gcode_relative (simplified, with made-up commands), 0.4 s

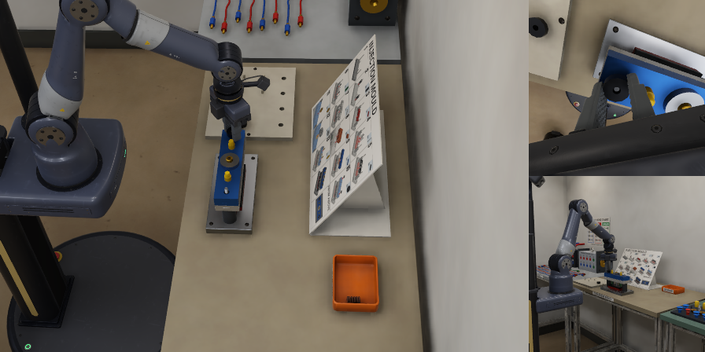R 466 68 138, -1 0 -100, 61 -79 0, 27. Base. Camera 698 -1220 1523, -8 64 -77, 100 8 -4

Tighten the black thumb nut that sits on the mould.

G91 G1 X0.4 Y0.4 Z0.0 A0.0 B0.0 C1.8 S41.9
